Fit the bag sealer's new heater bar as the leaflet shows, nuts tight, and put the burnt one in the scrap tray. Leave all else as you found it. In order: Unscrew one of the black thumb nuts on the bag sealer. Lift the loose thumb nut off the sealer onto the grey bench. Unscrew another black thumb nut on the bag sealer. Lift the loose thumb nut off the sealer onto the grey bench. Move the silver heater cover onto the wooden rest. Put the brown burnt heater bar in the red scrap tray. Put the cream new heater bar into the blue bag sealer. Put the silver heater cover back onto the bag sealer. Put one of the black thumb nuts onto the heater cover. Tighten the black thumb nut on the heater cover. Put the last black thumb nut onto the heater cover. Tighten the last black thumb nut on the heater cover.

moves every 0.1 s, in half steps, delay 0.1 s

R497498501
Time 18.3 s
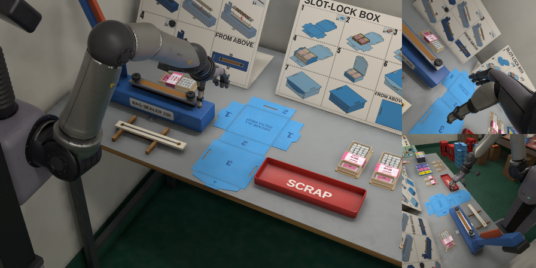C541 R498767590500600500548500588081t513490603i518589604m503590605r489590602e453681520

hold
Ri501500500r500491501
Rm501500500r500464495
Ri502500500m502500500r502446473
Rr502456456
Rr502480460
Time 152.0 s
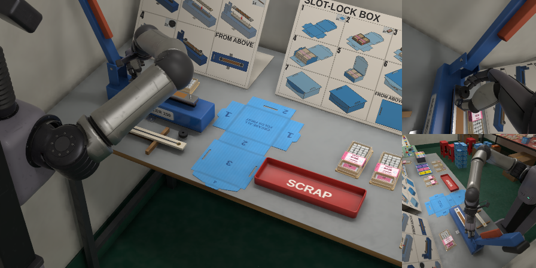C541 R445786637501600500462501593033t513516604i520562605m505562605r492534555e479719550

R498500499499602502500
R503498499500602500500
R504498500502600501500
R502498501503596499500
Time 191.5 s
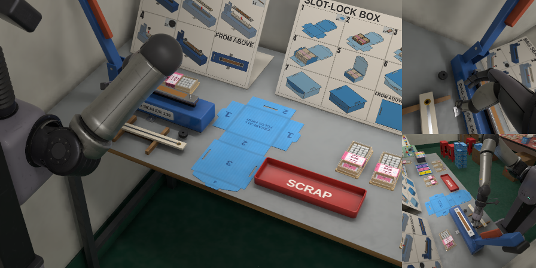C541 R444792617497600500486499599037t512515605i520564605m506565605r492534555e474703541

hold
hold
R496500498
hold
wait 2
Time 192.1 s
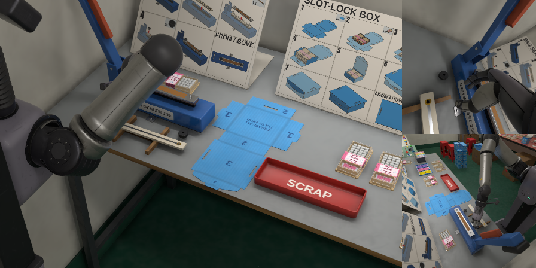C541 R444792617497600500486499599037t512515605i520564605m506564605r492534555e474703541

R498498499
R498490499e498490499
R500474500e498474499
R497454501e496456500
R497438501e493440497
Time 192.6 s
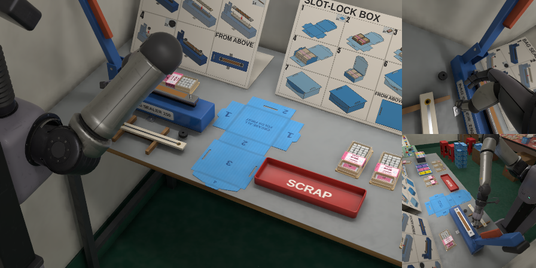C541 R444790617497600500486499599037t512515605i520564605m506564605r492534555e474701540

R497436501e495438497
R498438499e496440498
R498442499e500444500
R498444499e500444500
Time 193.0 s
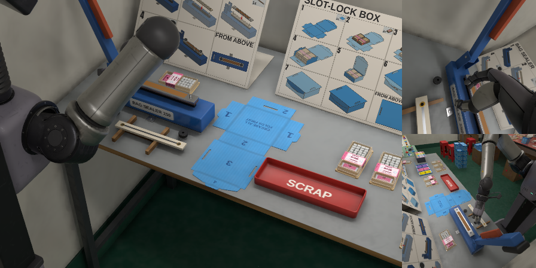C541 R444780617497600500486499599037t512515605i520564605m506564605r492534555e473692540

R497452501e505452504
R497468501e506466505
Re506484505
hold
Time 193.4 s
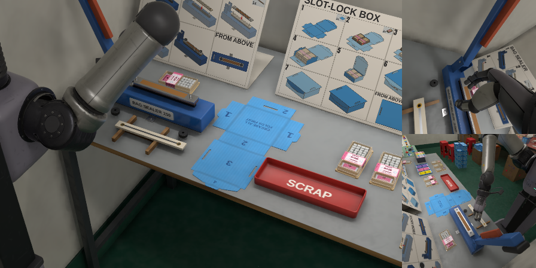C541 R444773617497600500486499599037t512515605i520564605m506564605r492534555e473683540

hold
hold
R507500503500508500500t500496500i500503500m500504500
R516504508500516500500
R529508514501526498500i500503500
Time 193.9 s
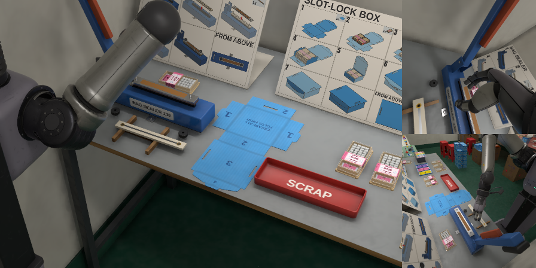C541 R444772617497600500487499599038t512514605i520565605m506564605r492534555e474683541

R534510516499532497500
R541512520499538497500
R545514522499542497500
R547514523499546497500
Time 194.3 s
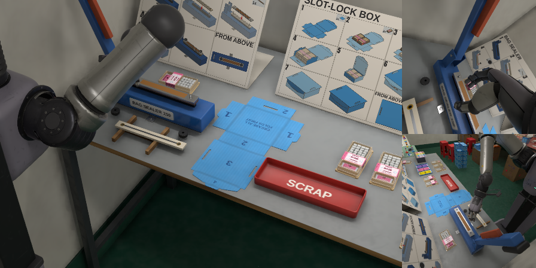C541 R450774620498600500503500600044t512511605i520567605m506568605r492534555e476686542

R550514522499546497500
R550516520499546497500
R547518518499544497500
R541524517501538498500
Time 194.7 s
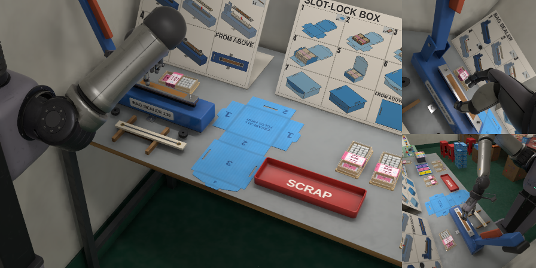C541 R458777623499600500529500596044t512511605i520567605m506568605r492534555e476689545

R531528515501530498500
R518532509501518498500
R507530503
R500522500
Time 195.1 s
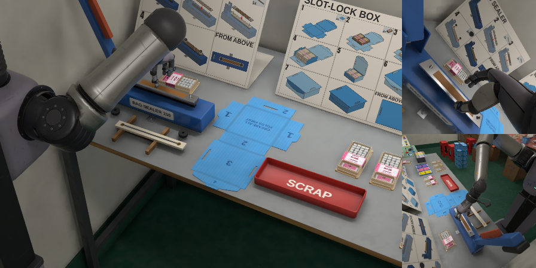C541 R465782626500600500547500588044t512511605i520567605m506568605r492534555e476692549

hold
hold
hold
hold
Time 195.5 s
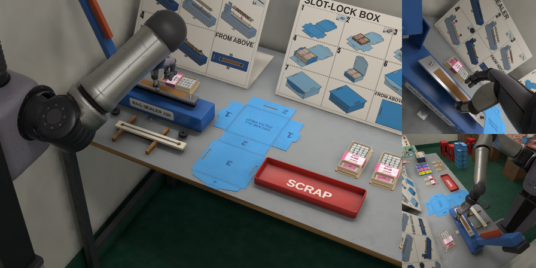C541 R465785626500600500548500588044t512511605i520567605m506568605r492534555e476694550

R496504500
R496510500
R496518500
R496520500
R496522500
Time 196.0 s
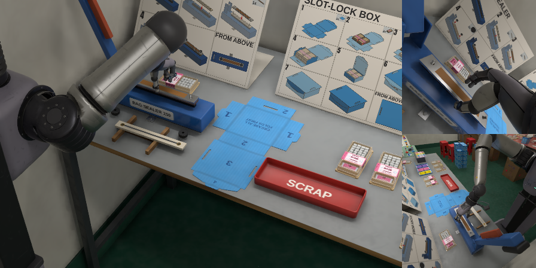C541 R465786626500600500548500588044t512511605i520567605m506568605r492534555e476695551

R495520502
hold
R496506500
hold
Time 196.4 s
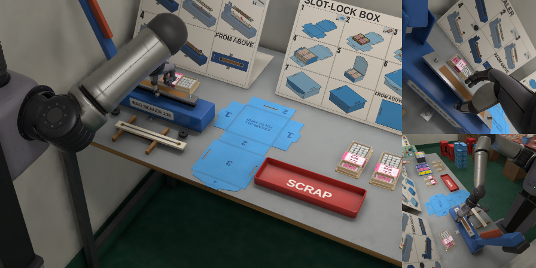C541 R464790626500600500547500588044t512511605i520567605m506568605r492534555e476697552

hold
hold
Rt500505500i500496500m500496500
Rt500513500i500488500m500488500
R498500499i500488500m500488500
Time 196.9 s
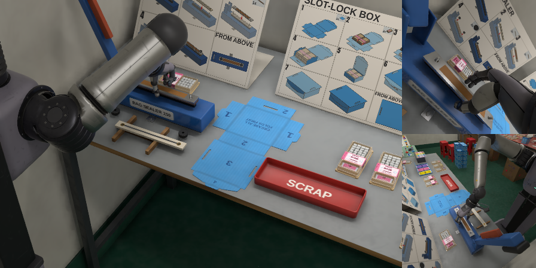C541 R464790626500600500547500588040t512513605i520565605m506566605r492534555e476698552

Rt500511500i500489500m500489500
Rt501504499i499499499m499499499
R498500499t502513496i499496498m499497497r500500498
Rt502521493i498492497m499493496
Rt502519494r500500498
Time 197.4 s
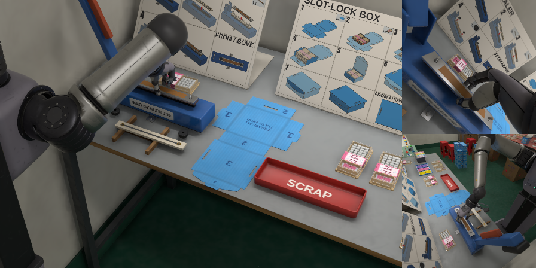C541 R464790626500600500547500588026t512520605i520559605m505559605r492534555e476698552

Rt502520494i499488497m500489497r500500498
Rr500500498
Rr500500498
Rr500500498
hold
Rr500500498
hold
Rt501520493r500501498
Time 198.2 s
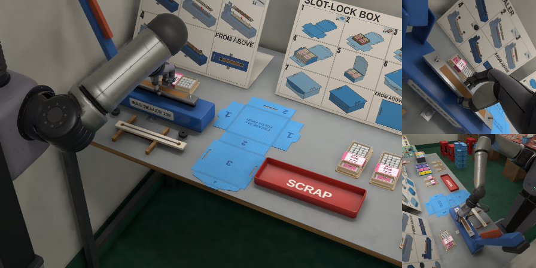C541 R464790626500600500548500588025t513521604i520558605m506558605r492534549e476698552

hold
hold
R497496501r500501499
R497492501
R497488501
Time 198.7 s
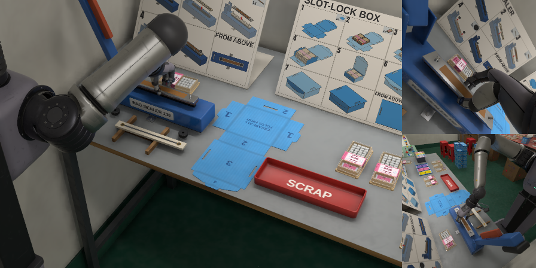C541 R464790626500600500548500588025t512521604i520558605m506558605r492535548e476698552

R497484501
R498482499
R498482499
R498480499
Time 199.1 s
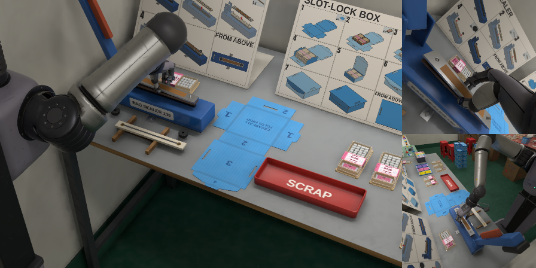C541 R464788626500600500548500588025t512521604i520558605m506558605r492536547e476696552

R498480499
R498482499
R498484499
R498486499
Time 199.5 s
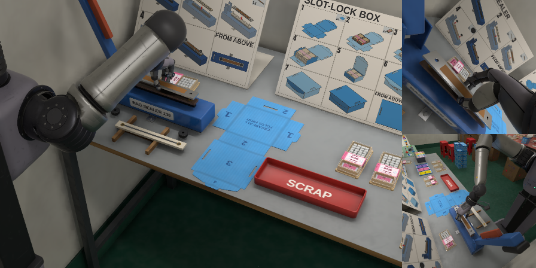C541 R464785626500600500548500588025t512521604i520558605m506558605r492536547e476694551

R498488499
hold
hold
hold
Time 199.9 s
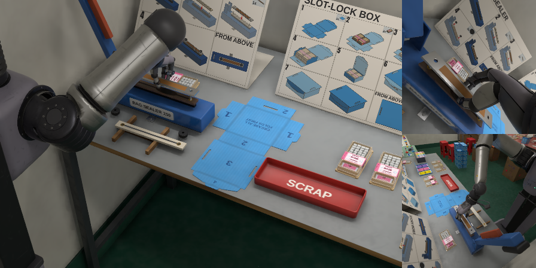C541 R464783626500600500547500588025t512521604i520558605m506559605r492536547e475693550

R493498492
R486498482
R483498472
R481498466
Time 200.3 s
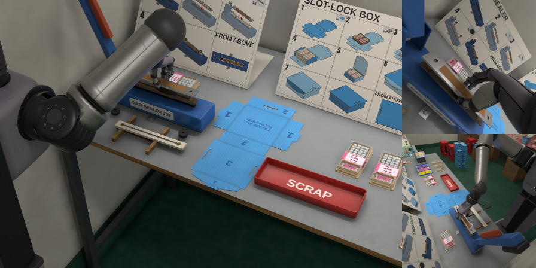C541 R463784625500600500547500588025t512521604i520558605m506559605r492536547e476693549

R479498461
R475500459
R471502455
R470504452
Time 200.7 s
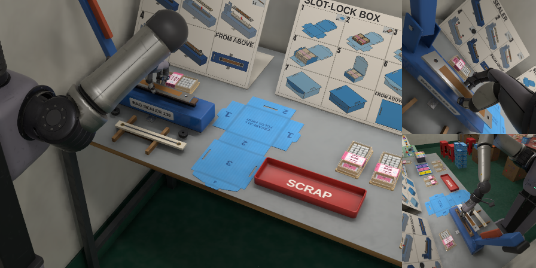C541 R461784619500600500547500588025t512521604i520558605m506559605r492536547e477692547

R469506449
R469512449
R469518449
R471522450t503520494m499489496
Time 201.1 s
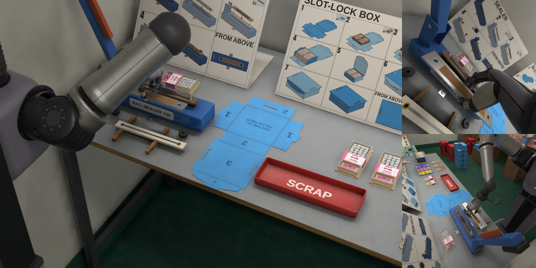C541 R455785610500600501548499588025t512521604i520558605m506559605r492536547e479692544

R471526450
R471526450
R471528450
R472526453
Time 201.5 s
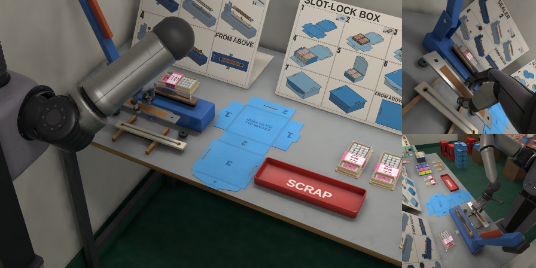C541 R451789603500600500548500588025t512521604i520558605m505558605r492536547e480694543

R473526454
R472528456
R473528458
R475528464
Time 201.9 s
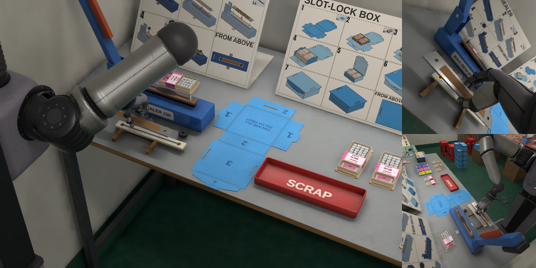C541 R447794595500600500548500588025t512521604i520558605m505558605r492536547e482698544

R481528471
R486530478
R493530488
R494528495
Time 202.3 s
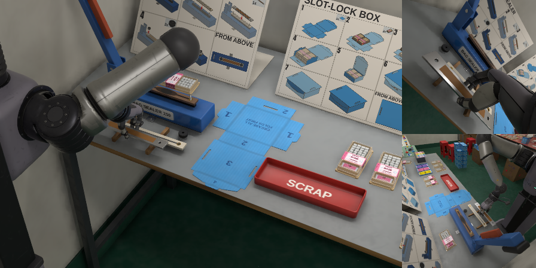C541 R444799589500600500548500588025t512521604i520558605m505558605r492536547e483704547

R498520499
R497510501
hold
hold
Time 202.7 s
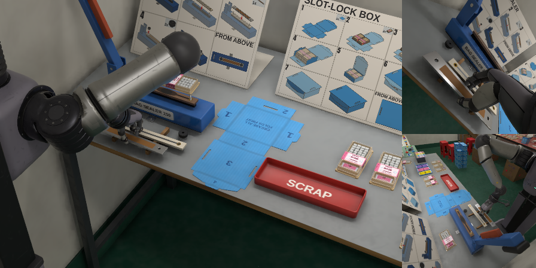C541 R444803589500600500547500588025t512521604i520558605m505558605r492536547e483706548

hold
R498502499
R498506499
R497510496
R496512498
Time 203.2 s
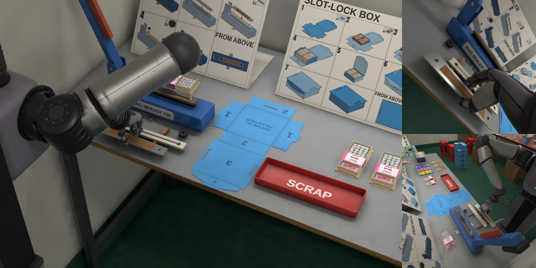C541 R443803589500600500548500588025t512521604i520558605m505558605r492536547e483707548

R496510498
R496510498
hold
hold
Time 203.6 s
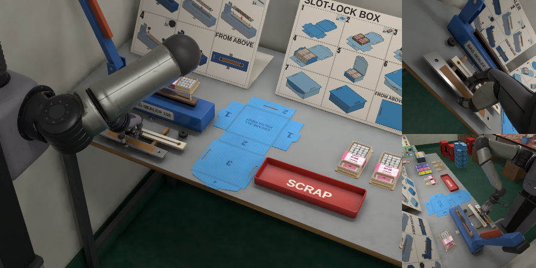C541 R443805589500600500547500588025t512521604i520558605m505558605r492536547e483709549

hold
hold
R500502500
hold
hold
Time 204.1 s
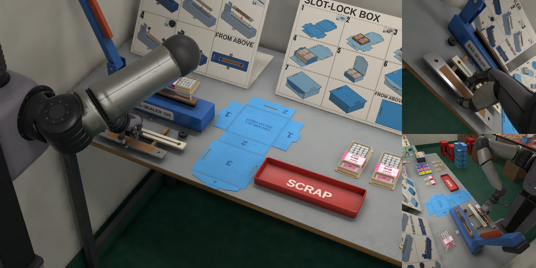C541 R443806589500600500547500588025t512521604i520558605m505558605r492536547e483709550

R499502502
hold
Rt501520494m500490496
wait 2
Rt500511498i499495499m500495499
Rt500501500i500501500m499500500
Rt500499500i500502500m500502500
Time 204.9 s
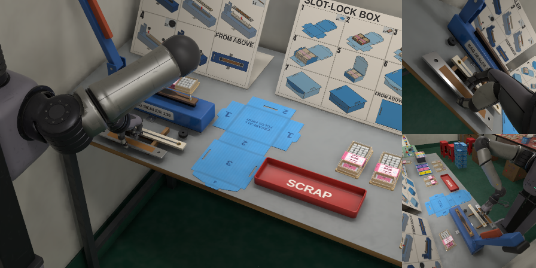C541 R443806589500600500548500588025t512520604i520558605m506558605r492536547e483709550

Rt500498500i500503500m500503500
Rt500497500i500504500m500504500
Ri500503500
Rm500503500
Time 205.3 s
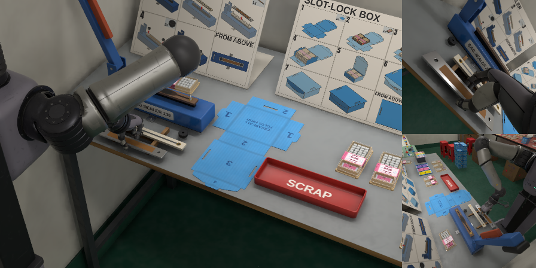C541 R443806589500600500548500588032t512517605i520562605m505561605r492536547e483709550

hold
hold
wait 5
R498496499
R498490499
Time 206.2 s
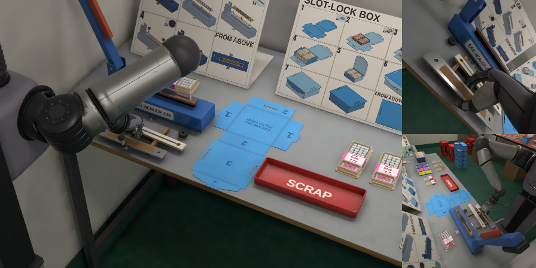C541 R443806589500600500547500588034t512516605i520563605m505563605r492536547e483709550

R498484499t500499500m500499500r500500501
R497480501r500499504
R497478501m500500501r500498505
R497478501m500501500r500498506
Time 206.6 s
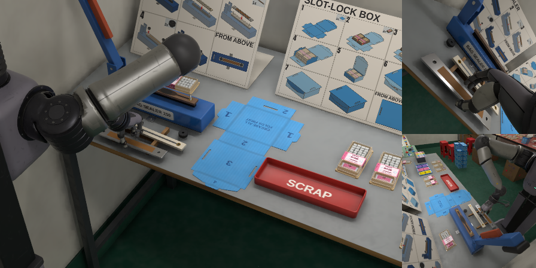C541 R443804589500600500548500588035t512515605i520563605m505562605r492535550e483708549

R497480501
R499484502r500500503
Rt501500500
hold
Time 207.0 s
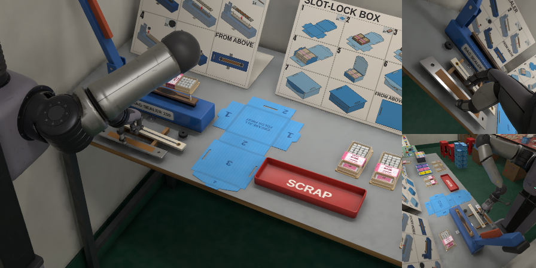C541 R443801589500600500547500588035t512515605i520563605m505563605r492534555e483705547

hold
hold
R503490508t500499500i500502500m500501500
R507480517
R514470527500502500500
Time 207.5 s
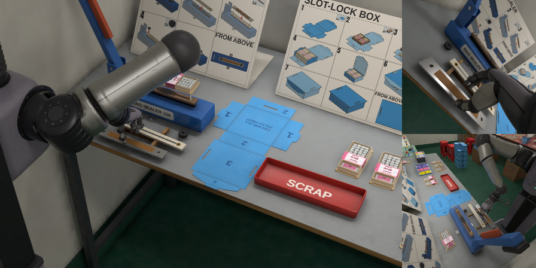C541 R444800589500600500547500588036t513515605i520564605m505564605r492534555e483705547

R517466533
R520462536
R521458539
R523456544
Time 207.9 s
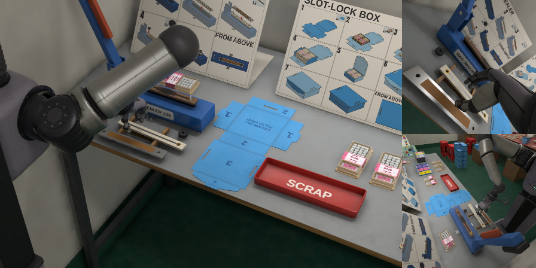C541 R447794595500600500548500588037t513514605i520565605m505564605r492534555e482700545

R524454547
R530456552
R532460558
R535468561
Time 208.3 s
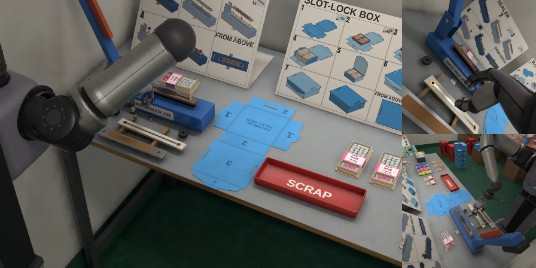C541 R452787604500600500548500588037t513514605i520565605m505564605r492534555e481693542

R534476563
R535482566
R535486566
R534486563
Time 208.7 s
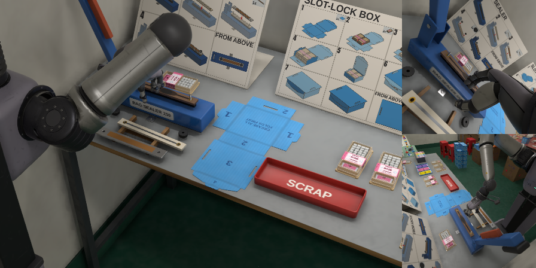C541 R458783613500600500548500588037t513514605i520565605m505564605r492534555e479692543

R531490559
R528496553
R522508546
R514522531
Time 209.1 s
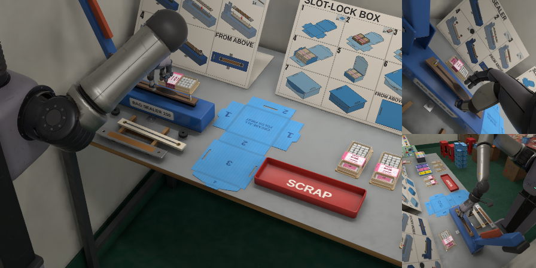C541 R463782623500600500548500588037t513514605i520565605m505564605r492534555e477692547

R506530516
R500524504
hold
R498504499
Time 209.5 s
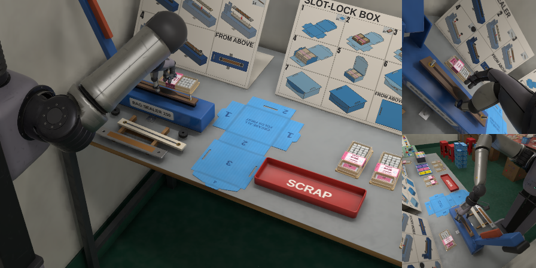C541 R464787626500600500548500588037t513514605i520565605m505564605r492534555e476695551

hold
hold
hold
R498502499
R498508499
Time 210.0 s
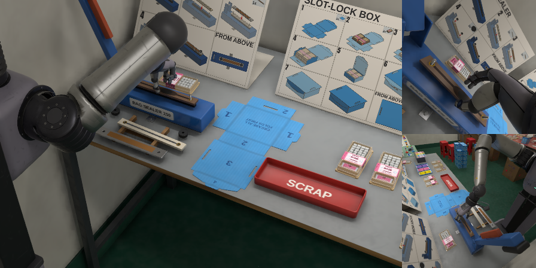C541 R465787626500600500548500588037t513514605i520565605m505564605r492534555e476696551

R498514499
R497516501
R496516500
R496514498
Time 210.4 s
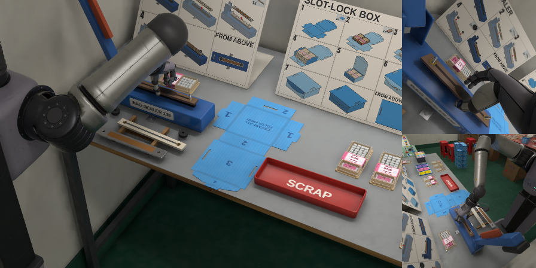C541 R465789626500600500548500588037t513514605i520565605m505564605r492534555e476697552

R496510498
R498504499
hold
hold
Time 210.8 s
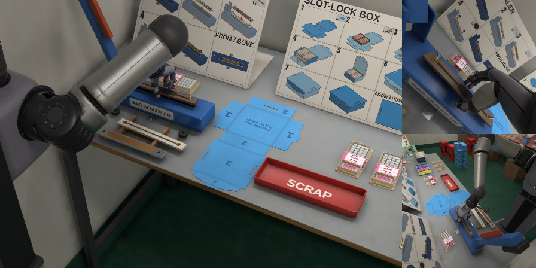C541 R464791626500600500548500588037t513514605i520565605m505564605r492534555e477698552

Rt500505500i500496500m500496500
Rt500512500i500488500m500488500
Rt500512500
Rt500506500i500494500m500494500
Rt500506498i499498499m500498499
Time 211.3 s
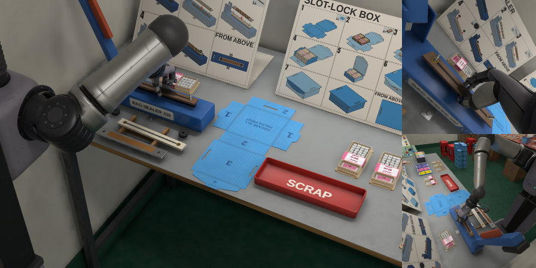C541 R464791626500600500548500588021t513522605i521556606m505556606r492534555e477698552

Rt501516494i498494497m500494496r500500498
Rt503525490i498489496m499490495
Rt503523491r500500498
Ri499488497m499488496r500500498
Rt502522492r500500498
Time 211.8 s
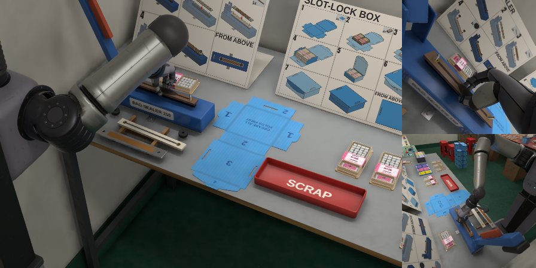C541 R464791626500600500548500588018t513525604i520556605m505556605r492534553e477699552

Rm500488495r500500498
Rr500500498
hold
Rr500500498
hold
Rr500500498
hold
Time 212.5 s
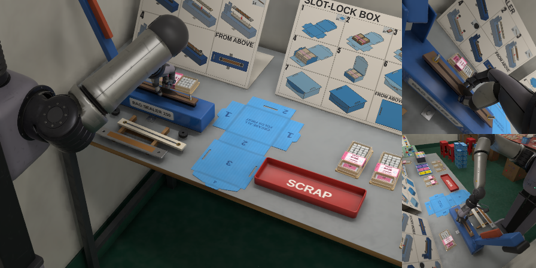C541 R464791626500600500548500588018t513525604i520556605m505556605r492534549e477699552

hold
R497494501r500501499
R497492501
R497488501
R496484498
R496482498r499501499
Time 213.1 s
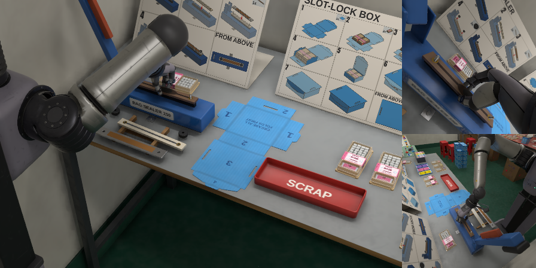C541 R464790626500600500548500588018t513525604i520556605m505556605r492535547e476698552

R496480498
R498480499
R497478501
R497478501
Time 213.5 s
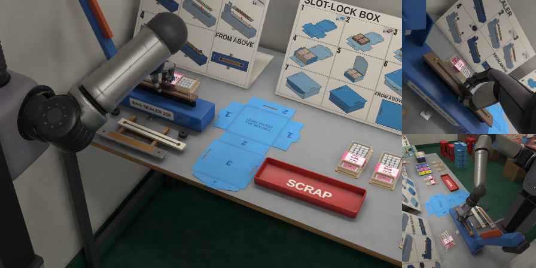C541 R464788626500600500548500588018t513525604i520556605m505556605r491536547e476696551

R497478501
R498480499
R498480499
R498484499
